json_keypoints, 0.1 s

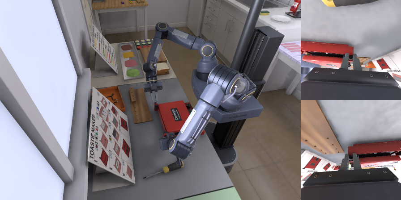R 471 26 881, 0 71 -71, -100 0 0, 12. L 470 306 882, 0 -71 -71, 100 0 0, 12. Base. Camera 662 840 1691, -14 -71 -69, -98 20 -1
{"right": {"points": [471.5, -58.9, 965.2, 487.5, 26.2, 880.6, 455.0, 26.1, 880.6]}, "left": {"points": [470.4, 390.9, 967.2, 486.7, 305.9, 882.4, 454.3, 305.8, 882.5]}, "base": [0.0, 0.0, 0.000]}

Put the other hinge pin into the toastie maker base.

{"right": {"points": [471.6, -56.5, 965.6, 481.5, 28.6, 880.9, 461.1, 28.5, 880.9]}, "left": {"points": [470.8, 388.3, 967.3, 481.1, 303.2, 882.7, 461.1, 303.1, 882.7]}, "base": [0.0, 0.1, 0.000]}
